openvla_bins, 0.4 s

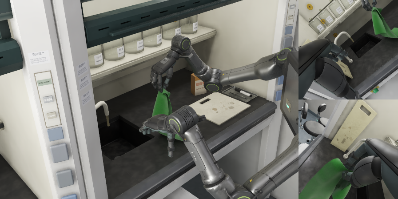R 66 -54 1750, -6 92 40, -79 20 -57, 0, tips 19 49 147, 25 66 149, 5 67 149, -15 62 145, -33 64 130. L 45 158 1330, -9 76 64, 51 59 -63, 114, tips 18 13 147, 25 -124 148, 5 -125 149, -15 -125 145, -33 -123 122. Camera 1117, -5 -88 -47

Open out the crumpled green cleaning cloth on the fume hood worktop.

128 128 129 128 128 128 0 128 128 128 128 128 128 128 128 128 128 128 128 128 128 128 128 128 128 128 128 128 255 128 128 128 128 128 128 128 128 128 128 128 128 128 128 128
